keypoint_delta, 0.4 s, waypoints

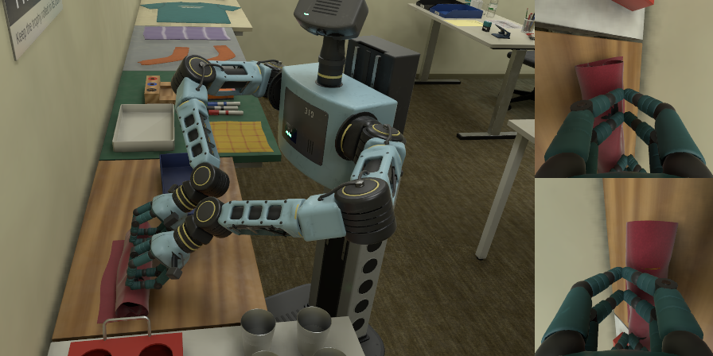R -261 697 909, -76 65 -11, 64 76 9, 0, tips 18 -7 130, 19 4 129, -19 5 130, -19 -6 130. L -237 702 774, -76 64 -11, -64 -77 -9, 0, tips 19 5 130, 19 -6 130, -19 -6 130, -19 6 131. Base. Camera 767, 3 50 86, 100 -6 0

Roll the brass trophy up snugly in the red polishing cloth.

R472494496501502500501502500t500520488i500474484m500472481r500528482 L473493496497498500503505501t500490495i500516492m500514492r500485492 B500500500
